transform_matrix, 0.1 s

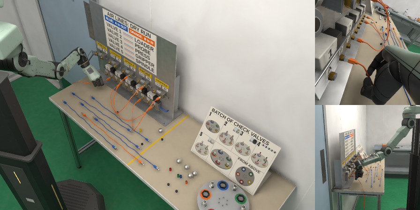R 667 -105 43, 18 -16 -97, -66 -75 0, 0, tips 22 43 128, 25 67 130, 8 54 78, -14 50 71. Base. Camera -844 -903 1464, 69 18 -70, 25 -97 0
matrix: 0.732 -0.657 0.182 0.667 -0.637 -0.754 -0.161 -0.105 0.243 0.002 -0.970 0.043; gripper: 0.000; thumb: 0.022 0.043 0.128; index: 0.025 0.067 0.130; middle: 0.008 0.054 0.078; ring: -0.014 0.050 0.071
base: 0.000 0.000 0.000

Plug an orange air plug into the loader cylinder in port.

matrix: 0.726 -0.664 0.179 0.667 -0.644 -0.748 -0.159 -0.103 0.240 0.000 -0.971 0.043; gripper: 0.024; thumb: 0.022 0.027 0.128; index: 0.022 0.089 0.130; middle: 0.008 0.053 0.088; ring: -0.014 0.049 0.078
